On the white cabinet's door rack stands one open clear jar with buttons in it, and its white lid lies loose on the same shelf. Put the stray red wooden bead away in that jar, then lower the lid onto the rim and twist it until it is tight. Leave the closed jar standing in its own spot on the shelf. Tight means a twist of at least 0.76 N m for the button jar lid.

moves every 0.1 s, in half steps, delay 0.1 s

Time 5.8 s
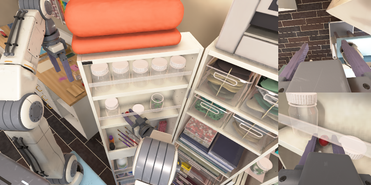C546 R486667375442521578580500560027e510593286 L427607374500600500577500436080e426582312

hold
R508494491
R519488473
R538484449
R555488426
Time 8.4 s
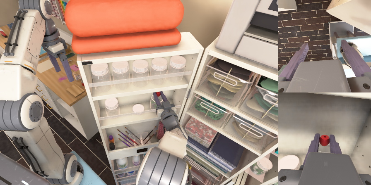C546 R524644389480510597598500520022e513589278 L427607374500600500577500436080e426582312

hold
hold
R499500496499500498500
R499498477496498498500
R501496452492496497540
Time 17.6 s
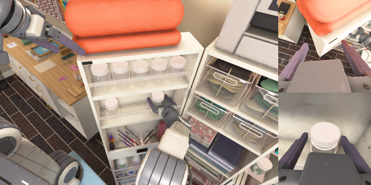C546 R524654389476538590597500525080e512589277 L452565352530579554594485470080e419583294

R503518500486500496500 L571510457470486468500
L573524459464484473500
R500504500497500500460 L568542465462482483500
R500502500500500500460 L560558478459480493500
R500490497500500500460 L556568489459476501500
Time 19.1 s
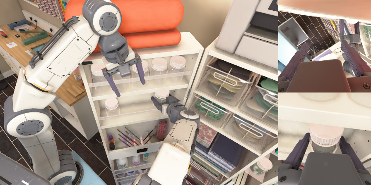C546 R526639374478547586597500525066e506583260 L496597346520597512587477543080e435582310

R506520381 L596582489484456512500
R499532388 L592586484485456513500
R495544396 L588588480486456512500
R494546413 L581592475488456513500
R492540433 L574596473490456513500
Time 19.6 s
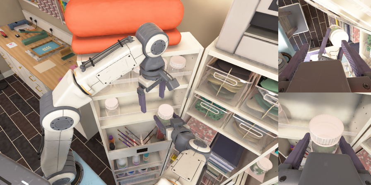C546 R528643351478547586597500525066e497582246 L515614343508600504571491570080e451586316

R493528456 L560596475494458511500
R498516476 L543590482495464507500
R499506490 L524578488498472504500
L509562492
L503542497500492500500
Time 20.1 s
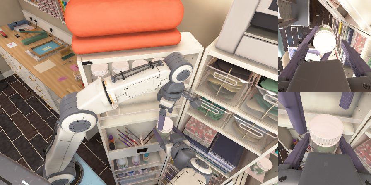C546 R527648341478547585597500525066e494582244 L527633339500600500549500587080e460590317

L499522498
hold
hold
hold
L500500500
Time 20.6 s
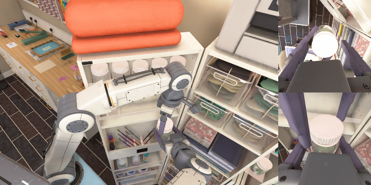C546 R527648341478547585597500525066e494582244 L527638338500600500546500589080e459589316

L500500500500500500460
L500500500500500500460
L500500500500500500460
L500500500500500500490
L500500500500506500490
L500500500500540500490
L500500500500578500500
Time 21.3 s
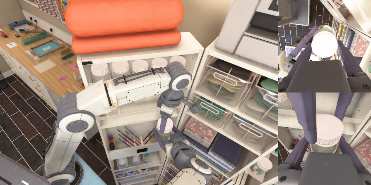C546 R527648341478547585597500525066e494582244 L527639339500600500546500589059e459589316

L499500498500614500500
L500500500500632500500
L500500500500640500500
L500500500500644500500
L500500500500644500500
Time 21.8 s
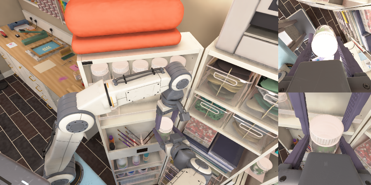C546 R527648341478547586597500525066e494582243 L527639339500600500594500535059e459589316

L500500500500646500500
L500498500500646500500
L500498500500646500500
L499498498500646500500
L499498498500646500500
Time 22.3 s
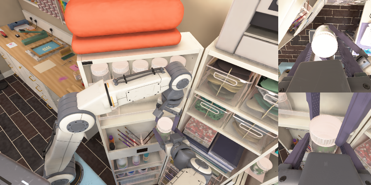C546 R527648341478547586597500525066e494582243 L527639339500600500579500439059e459589316

L499498498500646500500
L500498500500646500500
L500498500500646500500
L500498500500646500500
L500498500500646500500
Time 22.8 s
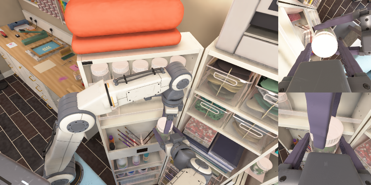C546 R527648341478547586597500525066e494582243 L527639339500600500488500401059e459589316

L500498500500646500500
L500498500500644500500
L500498500499642498500
L500498500499628498500
L500496500499612498500
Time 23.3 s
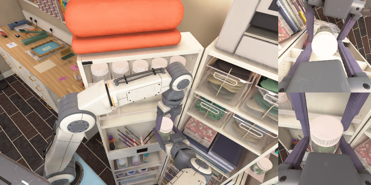C546 R527648341478547586597500525066e494582243 L527639339499600500409499458059e459589316

L500496500500590500500
L499496498500574500500
L499496498500560500500
L499496498499550498500
L499498498499542498500
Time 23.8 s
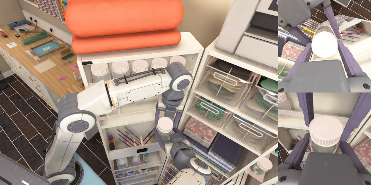C546 R527648341479547586597500523066e493582243 L527639339500600500402500519059e459589316

L499498498500536500500
L497498500500526500500
hold
R500500500500500500500 L500500500500500500500
hold
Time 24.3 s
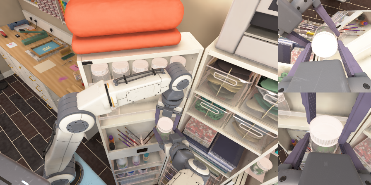C546 R527648341481547586598500521066e493582242 L527639339500600500407500536059e459589316

hold
hold
hold
L500498500500500500514
L500498500500500500513
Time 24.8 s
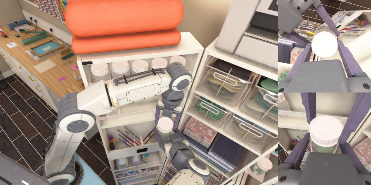C546 R527648341481547586598500522066e493582242 L528639339500600500407500536059e459589316

L500496500
L499476498
L493454498500498500500
L471436491500494500500
R500496503 L442430481500490500500
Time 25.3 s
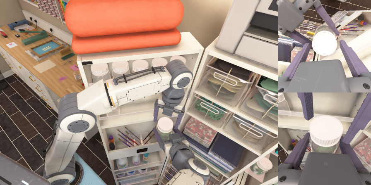C546 R527648341481547586598500521066e493582242 L527636338500600500407500536072e460590316

R500486518 L409438470500486500500
R503474540500498500500 L387450463500482500500
R504460566500496500500 L380462461500480500500
R505454585 L384470463498482501500
R501456602501496502500 L406476470498486501500
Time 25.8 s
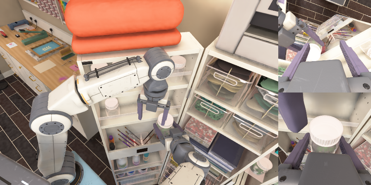C546 R527645347480547586597500522066e495582244 L510624333501600501403500526072e444584311

R497466613 L431482478498490501500
R491480621 L461490486
R488490624
R485502624
R486514615
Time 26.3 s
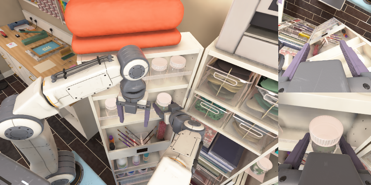C546 R527639369478547585597500524066e504583257 L497621329500600500402500519072e431582307

R488540587
R492564555
R495582531 L500500500
R498586520
R499574514 L498500501500498500500
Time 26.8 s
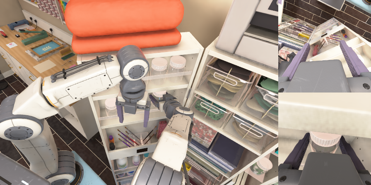C546 R525647386478547586597500524066e510587272 L496621328500600500402500519072e431582307

R498556510
R498534504
R498518501500500500514
hold
hold
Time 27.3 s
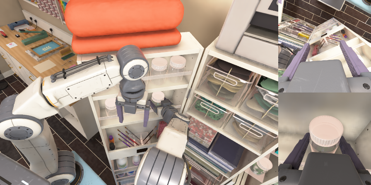C546 R525658388479547586597500524068e512589278 L496621329500600500402500518072e431582307

hold
R500498497
R504490480
R510478460
R516462433
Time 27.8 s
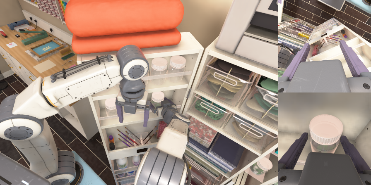C546 R525658387478547586597500524080e512589277 L496621329500600500402500519072e431582307

R524452414
R526446404
R526448404
R519456421
R513468441
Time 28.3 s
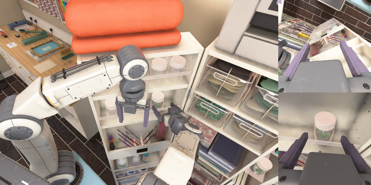C546 R529648370479546586597500524080e508584263 L496621329500600500402500518072e431582307

R507480465
hold
hold
hold
hold
